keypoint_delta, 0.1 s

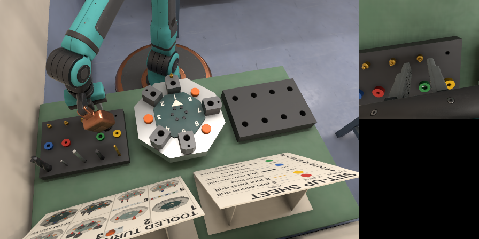R -267 698 398, 0 100 0, 96 0 29, 28. Camera 777, 2 88 47, 100 -3 0

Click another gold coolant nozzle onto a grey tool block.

R501503500498499500498500500
